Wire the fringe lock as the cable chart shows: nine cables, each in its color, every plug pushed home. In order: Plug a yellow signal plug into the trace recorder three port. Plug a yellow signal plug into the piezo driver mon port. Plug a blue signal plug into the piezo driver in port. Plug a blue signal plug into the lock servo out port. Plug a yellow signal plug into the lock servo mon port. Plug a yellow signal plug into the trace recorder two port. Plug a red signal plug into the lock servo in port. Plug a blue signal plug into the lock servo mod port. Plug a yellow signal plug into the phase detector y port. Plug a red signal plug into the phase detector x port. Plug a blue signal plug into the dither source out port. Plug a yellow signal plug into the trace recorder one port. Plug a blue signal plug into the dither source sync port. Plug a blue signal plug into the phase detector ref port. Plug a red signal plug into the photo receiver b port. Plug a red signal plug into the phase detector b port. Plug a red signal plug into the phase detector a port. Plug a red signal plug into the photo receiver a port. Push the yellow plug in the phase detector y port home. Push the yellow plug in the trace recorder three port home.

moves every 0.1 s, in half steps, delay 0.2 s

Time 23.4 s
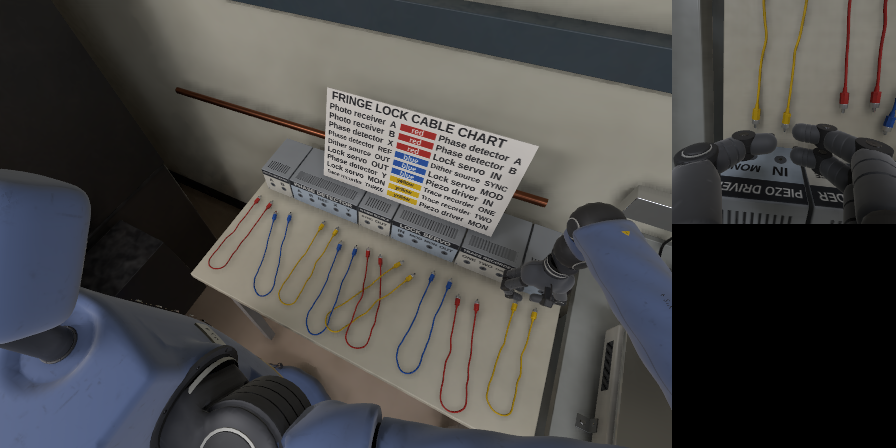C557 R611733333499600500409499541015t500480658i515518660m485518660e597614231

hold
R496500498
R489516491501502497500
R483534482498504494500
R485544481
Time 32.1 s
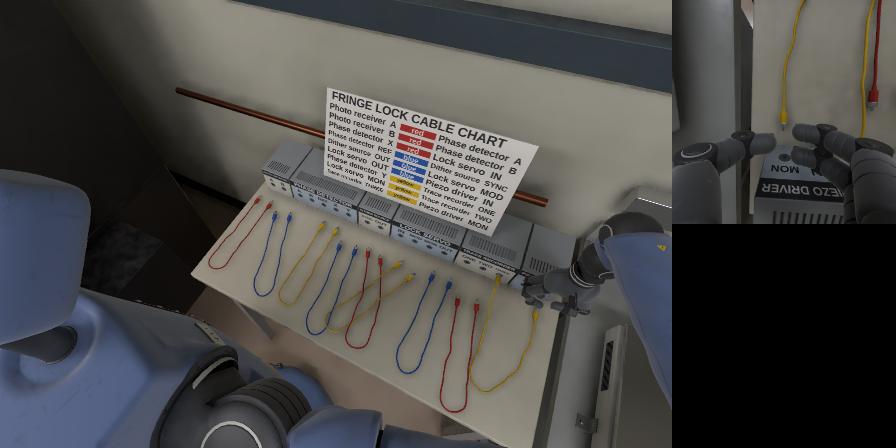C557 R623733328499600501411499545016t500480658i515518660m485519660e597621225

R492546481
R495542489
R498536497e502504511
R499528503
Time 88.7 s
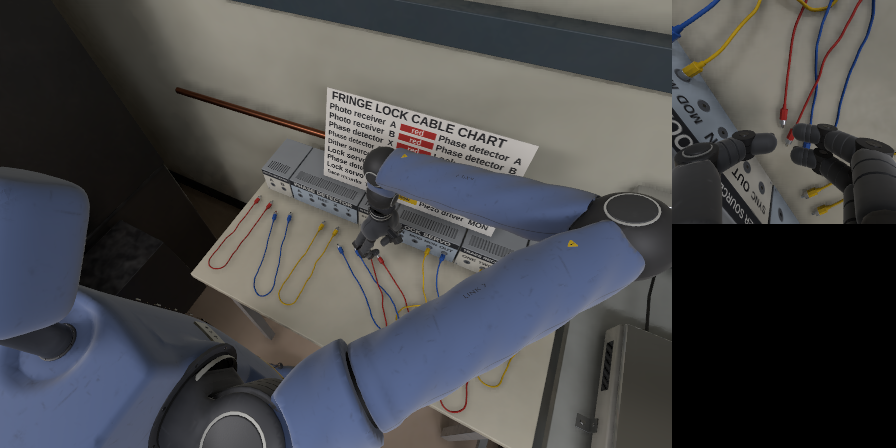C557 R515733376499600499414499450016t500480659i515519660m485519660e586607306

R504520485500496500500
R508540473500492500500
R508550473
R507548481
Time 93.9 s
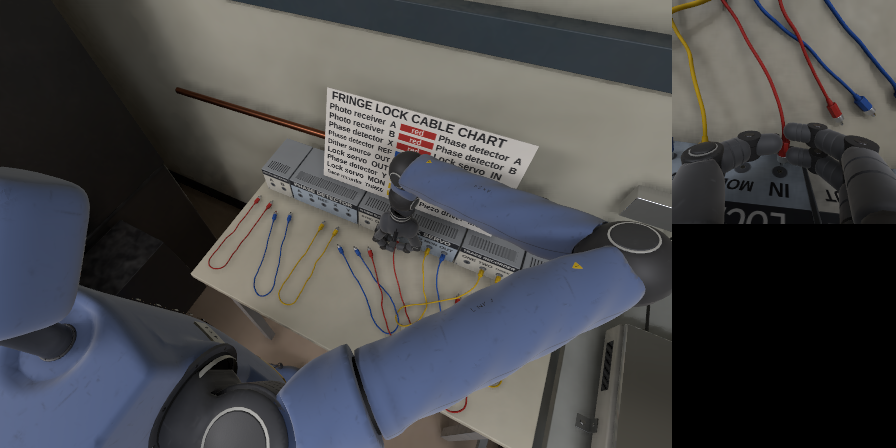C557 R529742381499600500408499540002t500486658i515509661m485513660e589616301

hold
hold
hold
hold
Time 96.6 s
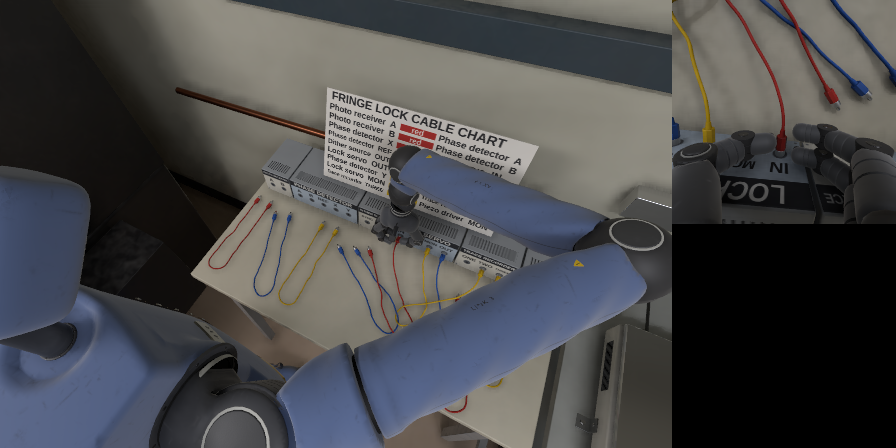C557 R529738385501600504409499542017t500479659i515519660m485520660e589615301

R444492499497478499500
R452500501497470499500m500499500
R455500501498464501500
R452498503498464501500
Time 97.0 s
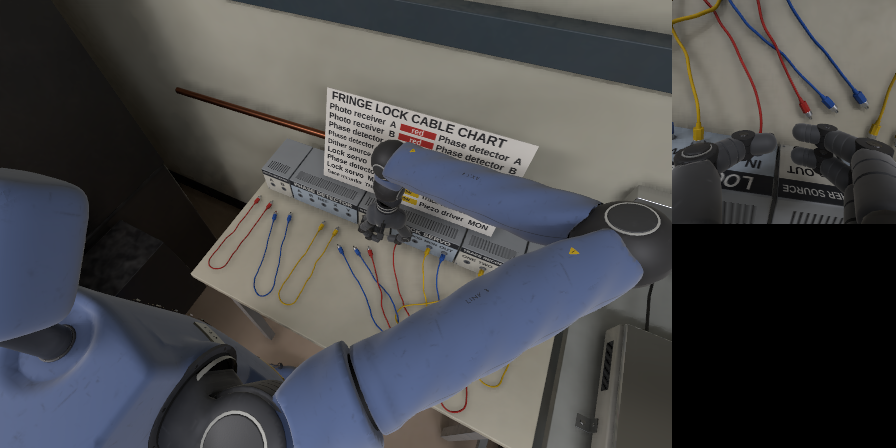C557 R519732383501600504406499533016t500480659i515519660m485519660e586610306

R448496506498464501500
R442496507497464499500e479492541
R440498507499464498500e473492547
R441500506500464500500e476498540
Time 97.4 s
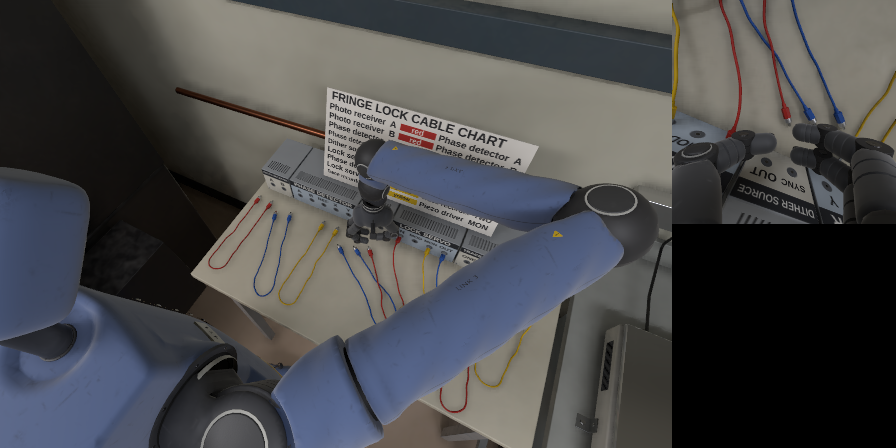C557 R509733384499600502400499507016t500480659i515519660m485519660e583610314

R443500502498464501500e478502536
R443498502498466501500e475500538
R443498505498468501500
R445500503498468501500
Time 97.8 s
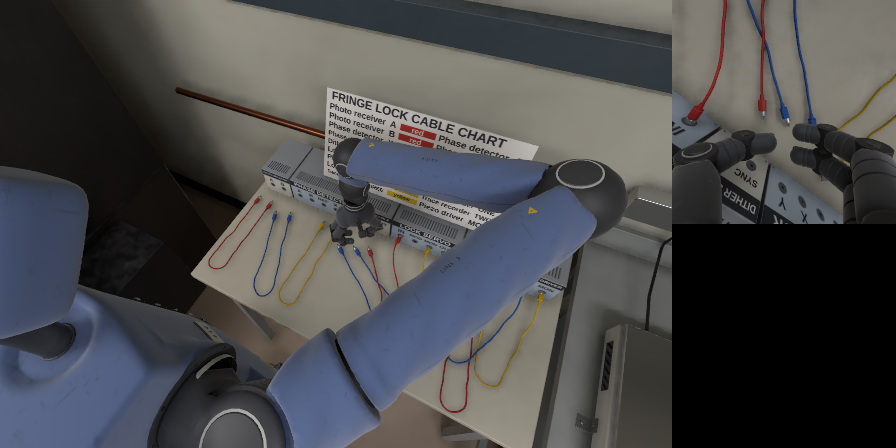C557 R497733385499600501402499480016t500480659i515519660m485519660e576608324

R455500504500474500500
R466498503500482500500
R479498502500490500500
R490498499500494500500
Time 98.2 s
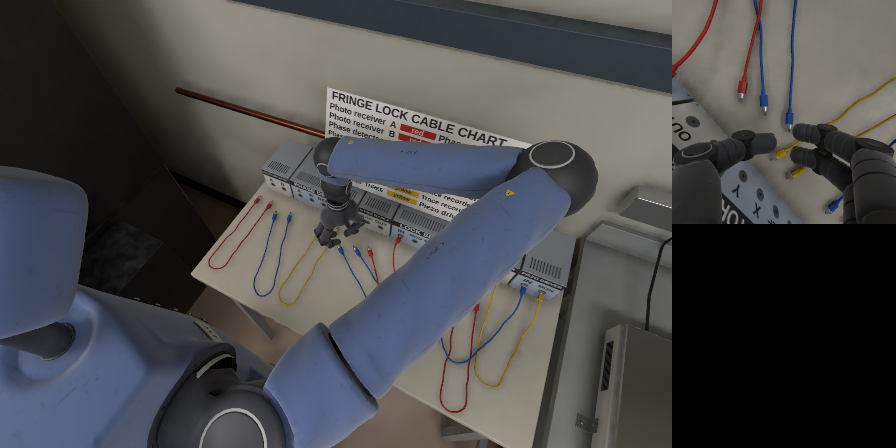C557 R486733386499600500409499458016t500480659i515519660m485519660e570607333

hold
hold
R502518489504498492500
R506540477509498484500e486510519
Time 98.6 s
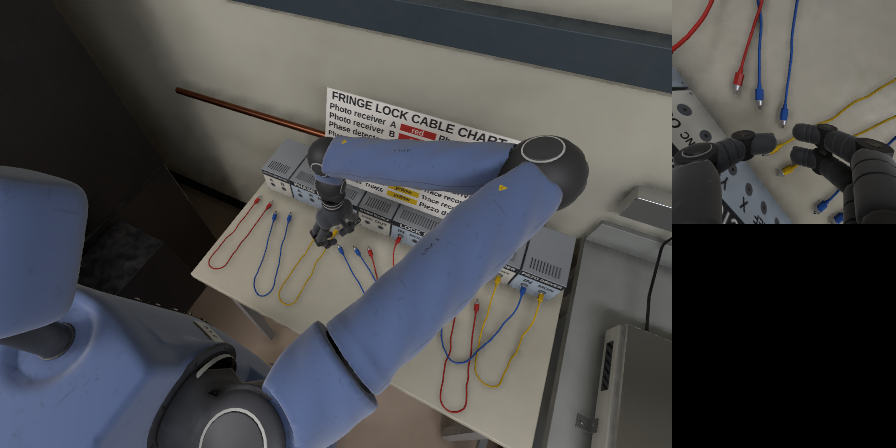C557 R483733386499600500412499453016t500480659i515519660m485519660e569607335

R507548474507498488500e493524514
R506544479e504532502
R504540488
R501538494
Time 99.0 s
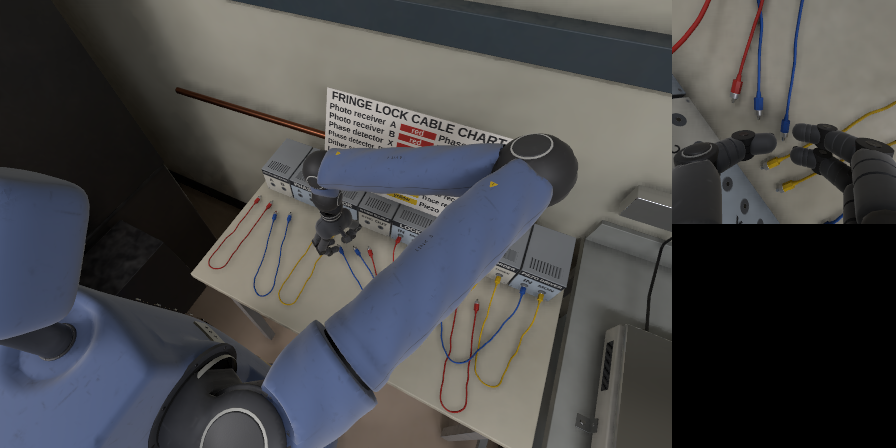C557 R485740383506600504413507452016t500480659i515519660m485519660e567610338

R497530499
R496522501
R497512499
R498506497
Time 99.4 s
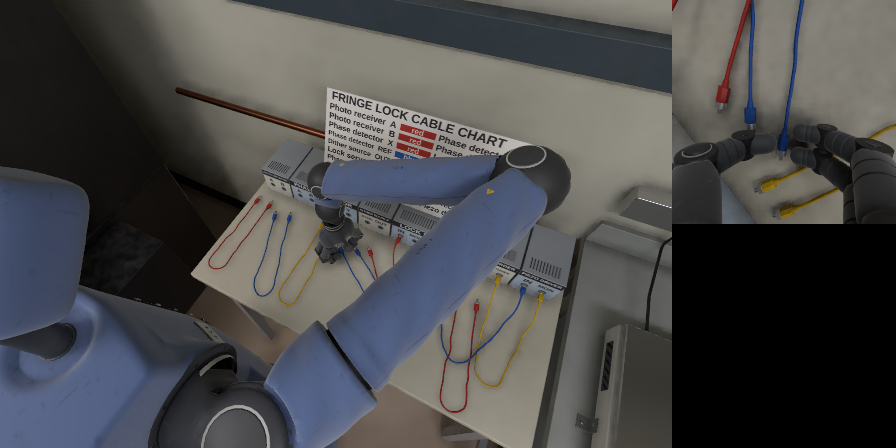C557 R486749382506600504413507452016t500480659i515519660m485519660e568616339

hold
Rt500504500i500496500m500496500
Rt500505500i500496500m500495500
Ri500496501
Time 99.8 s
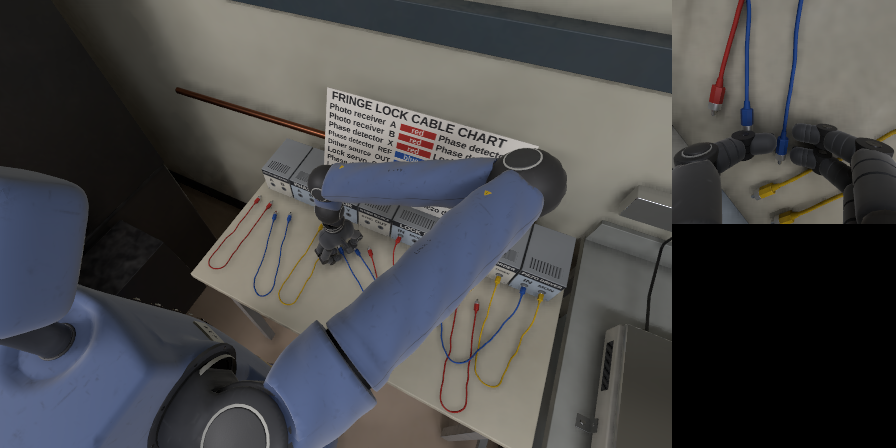C557 R486751382506600504413507452015t500480659i515518660m485518660e568618339

Rt500504500i500496501m500495501
Rt500498499i500495500m500501500
Rt500502498i500498499m500498499
Rt500509495i500493496m500493496
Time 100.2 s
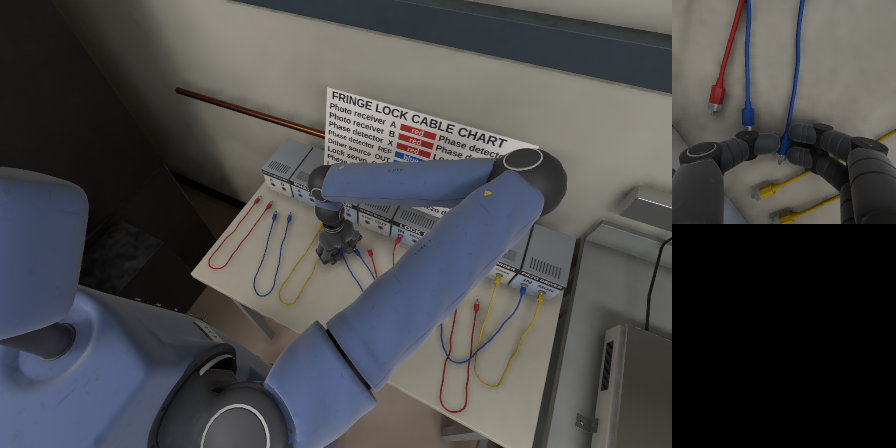C557 R486751381506600504413507452007t500484659i515514660m485514660e568618339

Rt500515492i500490494m500488494
Rt500516491i500488494m500487494
hold
Ri500489494
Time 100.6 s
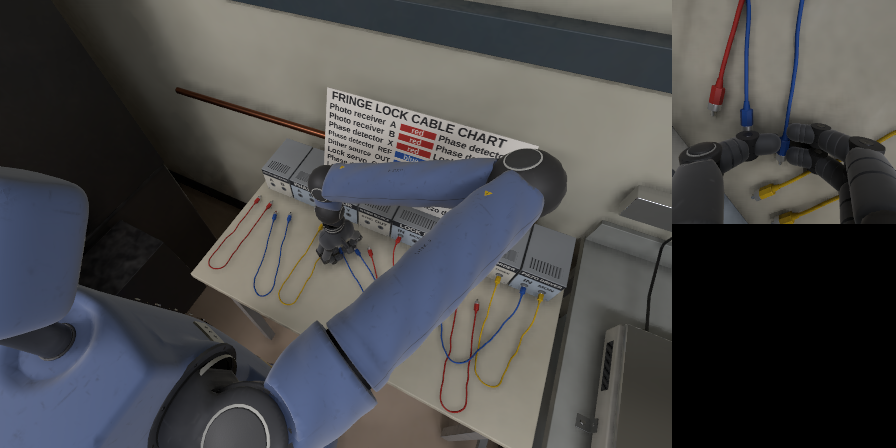C557 R486751381506600504413507452005t500485658i515512659m485513659e568618339

Rt500512493i500491495m500489495
Rt500510494i500492496m500491496
Rt500508496i500494497m500493497
R496496498t500506497i500496498m500495498
R498490497t500503499i500498499m500497499
R501476497500506500500
R506462494500514500500
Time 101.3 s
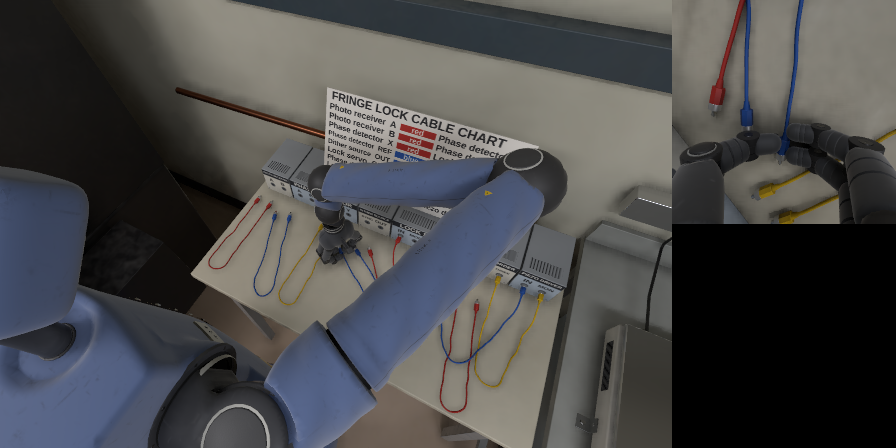C557 R486751381506600504413507452004t500485658i515512660m485513660e568618339

R517450489500522500500t500504498m500496498
R529440486499528503500i500497499e530462451
R540440481498532504500t500505497
R547444476499534503500
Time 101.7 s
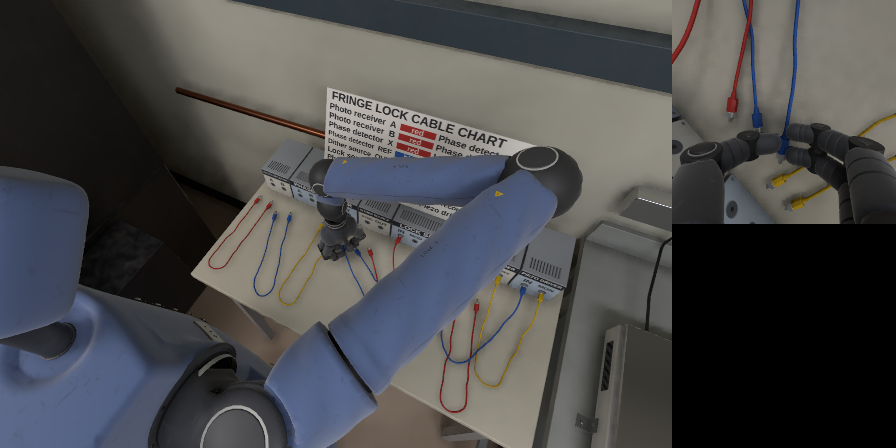C557 R489742380506600503407507463004t500485659i515512659m485513660e570613335

R540462478499534503500t500506497i500496498m500495498
R533476481499534503500
R533488478499534503500t500507496m500494497
R540492473498534504500i500495497m500493497e530504441
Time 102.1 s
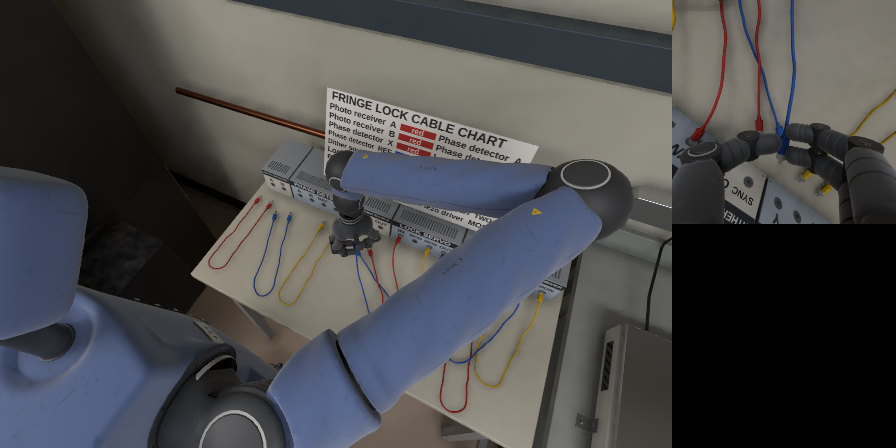C557 R498732375504600502401504487004t500485659i515511660m485513660e578607322

R546494472498536504500e533502435
R550494474499536503500t500508495i500494497
R550496478499534503500
R553500482499534503500t500509495i500493497m500492496
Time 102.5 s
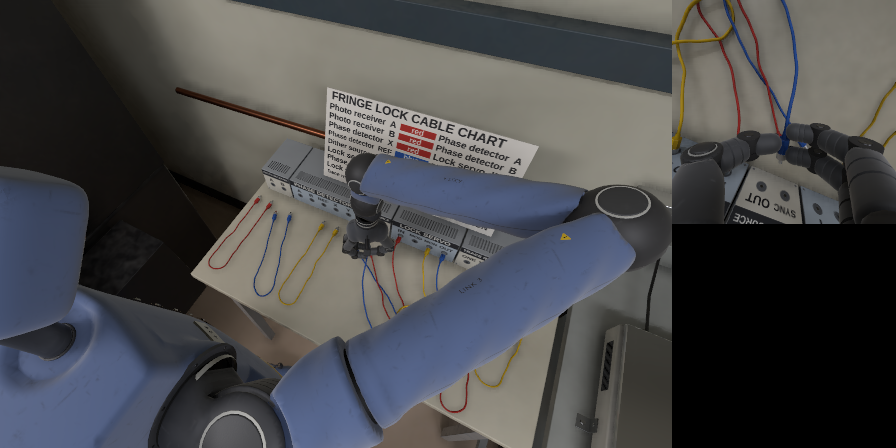C557 R508731370501600501401501514004t500486659i515511659m485513660e584607309

R555504485498530501500
R559508492500524500500t500510494i500493496m500491495
R569520509500514500500e518518454
R577532525t500511493i500492496m500490495e513522469
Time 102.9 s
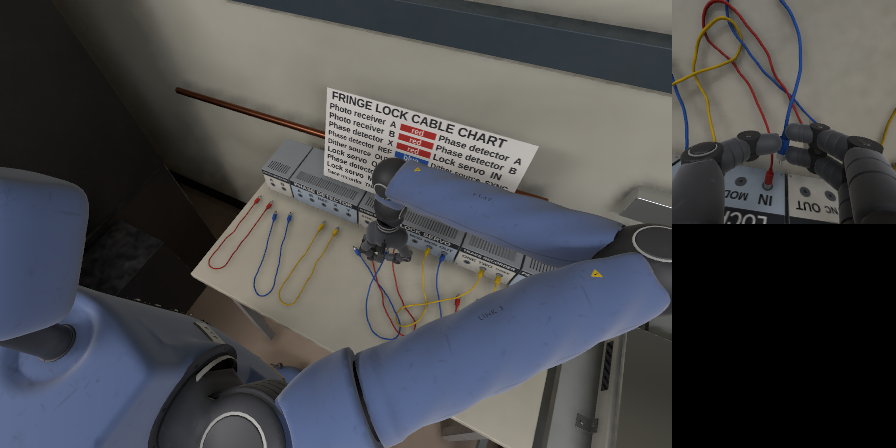C557 R520732366499600500407499537003t500486659i515511660m485513660e590610296

R568536537e508520487
R552534538
R532526529t500513492i500491495m500489494
R517516518
